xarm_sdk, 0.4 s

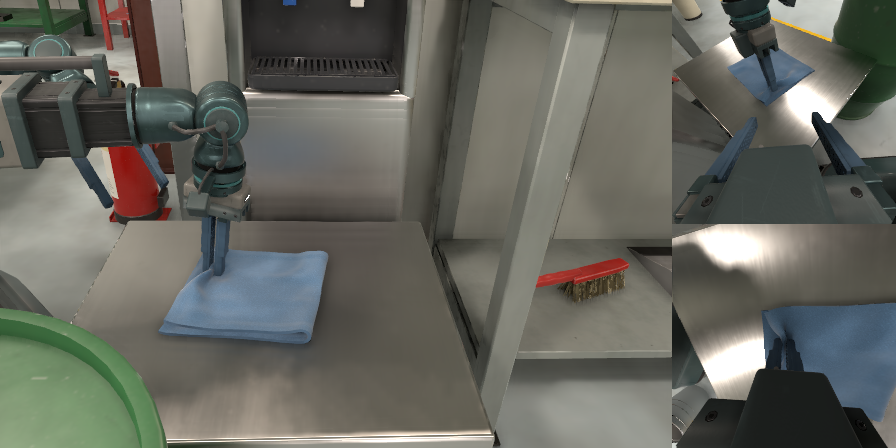R 410 -421 449, -7 12 -99, 51 -85 -14, 6. L 381 -275 532, 0 -76 -64, -100 0 0, 80. Camera 56 -971 909, 64 57 -52, 68 -74 3
right.set_servo_cartesian([409.8, -421.0, 448.9, -172.1, 0.1, 31.0])
right.set_gripper_position(65)
left.set_servo_cartesian([380.6, -274.7, 531.6, -179.7, -49.9, -90.1])
left.set_gripper_position(850)

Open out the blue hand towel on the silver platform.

right.set_servo_cartesian([393.0, -406.0, 448.6, -171.4, 0.0, 34.6])
right.set_gripper_position(66)
left.set_servo_cartesian([380.4, -274.6, 531.8, -179.7, -49.8, -90.1])
